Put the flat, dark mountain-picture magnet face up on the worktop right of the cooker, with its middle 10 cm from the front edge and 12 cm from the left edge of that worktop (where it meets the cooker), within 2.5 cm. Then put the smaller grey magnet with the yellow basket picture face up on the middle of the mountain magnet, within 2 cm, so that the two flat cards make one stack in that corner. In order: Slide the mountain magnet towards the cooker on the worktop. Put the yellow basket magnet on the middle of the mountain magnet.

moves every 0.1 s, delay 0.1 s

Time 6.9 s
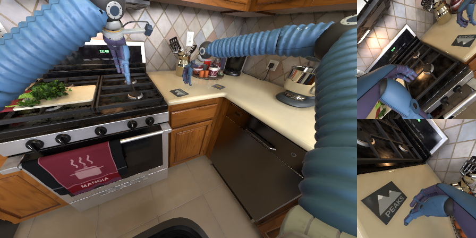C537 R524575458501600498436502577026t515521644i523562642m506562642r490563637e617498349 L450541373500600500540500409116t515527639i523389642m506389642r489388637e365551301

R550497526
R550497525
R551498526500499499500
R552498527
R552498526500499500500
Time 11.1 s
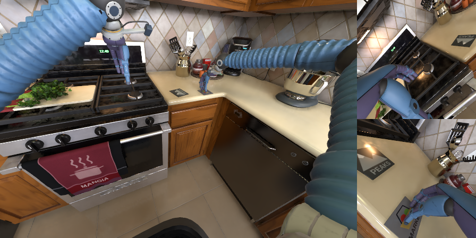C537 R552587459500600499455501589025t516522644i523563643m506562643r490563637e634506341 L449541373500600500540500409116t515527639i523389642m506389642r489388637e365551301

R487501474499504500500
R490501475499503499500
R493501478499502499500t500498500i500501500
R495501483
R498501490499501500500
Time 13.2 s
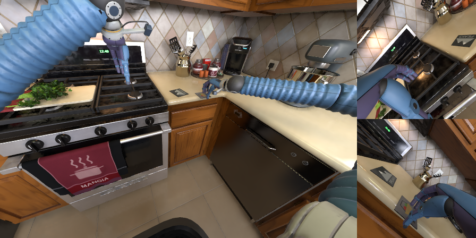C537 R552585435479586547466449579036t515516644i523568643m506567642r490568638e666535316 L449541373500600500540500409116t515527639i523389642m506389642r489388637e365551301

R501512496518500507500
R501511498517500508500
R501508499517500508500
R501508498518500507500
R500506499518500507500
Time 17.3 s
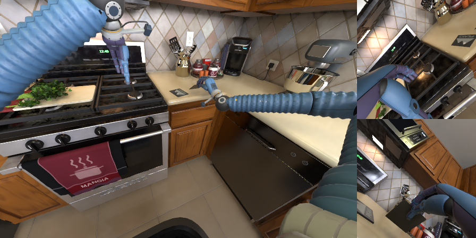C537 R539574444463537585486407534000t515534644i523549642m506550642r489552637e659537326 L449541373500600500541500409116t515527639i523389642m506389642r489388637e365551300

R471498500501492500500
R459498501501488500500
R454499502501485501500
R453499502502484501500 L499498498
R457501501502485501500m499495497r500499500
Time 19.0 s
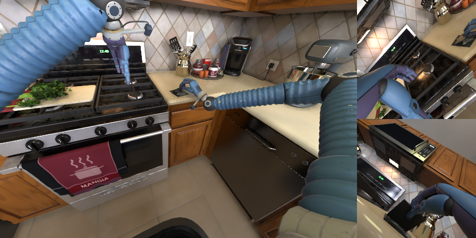C537 R510580444438535570477406526001t515534644i523550643m505550641r489552637e642531343 L449541373500600500540500409116t515527639i523389642m506389642r489388637e365551301

hold
Rt500501500i500501499m500501499r500502500
Rt500499500i500501499m500501499r500502500
Rt500495501i500505500m500505500r500505500
Rt500493501i500506500m500506501
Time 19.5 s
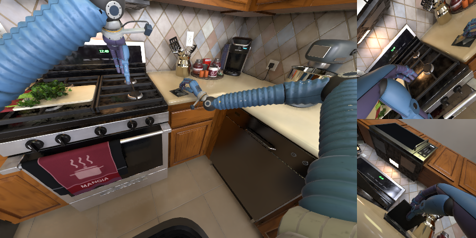C537 R510580444438535570477406526005t514532644i524552642m505552641r489554637e642531343 L449541373500600500540500409116t515527639i523389642m506389642r489388637e365551301

Rt500495500i500504500m500504501r500502500
Rm500500501
R501500497
R504504493t500501500
R508505489
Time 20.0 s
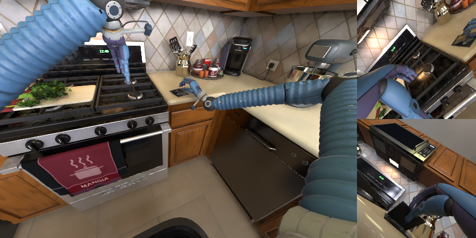C537 R511581443438535570477406526015t514526644i523557642m506556642r489557637e643531343 L449541373500600500540500409116t515527639i523389642m506389642r489388637e365551301

R511503487
R512501486
R511499486
R511494486
R511486485498499498500
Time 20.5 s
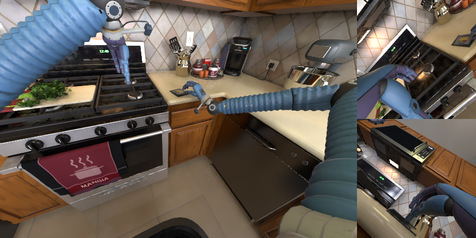C537 R516583438438535571477406526015t514526644i523557642m506556642r489557637e649534338 L449541373500600500540500409116t515527639i523389642m506389642r489388637e365551301

R509477489495499495500
R503467494491500491500
R499463499487500489500e508484487
R498462500486500488500e503479490
R499467500487499489500e498472494
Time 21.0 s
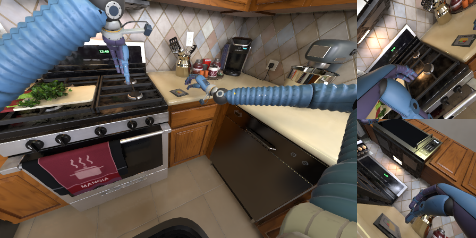C537 R519571435443552564466415539015t514526644i523557642m506556642r489557637e657532329 L449541373500600500540500409116t515527639i523389642m506389642r489388637e365551301

R498472498489499490500e492462496
R499478498493500493500e490464497
R500490497e493481500
hold
R500496499500500500500
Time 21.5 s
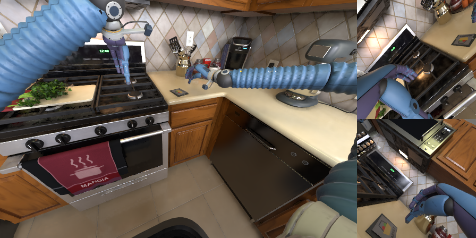C537 R520562434450567556456425550015t514526644i523557642m506556642r489557637e655517325 L449541373500600500540500409116t515527639i523389642m506389642r489388637e365552301

hold
hold
hold
hold
hold
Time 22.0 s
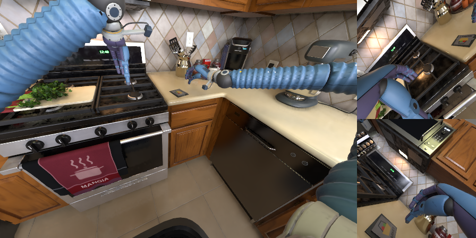C537 R519562434450567555455426550015t514526644i523557642m506556642r489557637e655517326 L449542373500600500540500409116t515527639i523389642m506389642r489388637e365551301

hold
hold
hold
hold
hold
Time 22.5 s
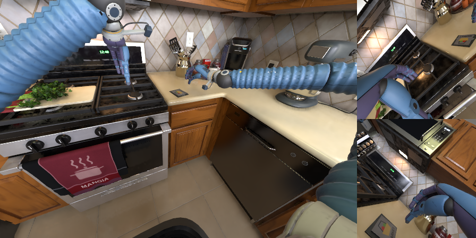C537 R519562434450567555456425550015t514526644i523557642m506556642r489557637e655517326 L449542373500600500540500409116t515527639i523389642m506389642r489388637e365551301

hold
hold
hold
hold
hold
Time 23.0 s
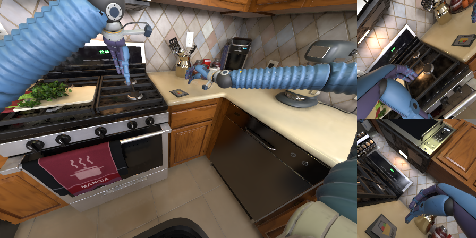C537 R519562434450567555456425550015t514526644i523557642m506556642r489557637e655517326 L449542373500600500540500409116t515527639i523389642m506389642r489388637e365551301

done
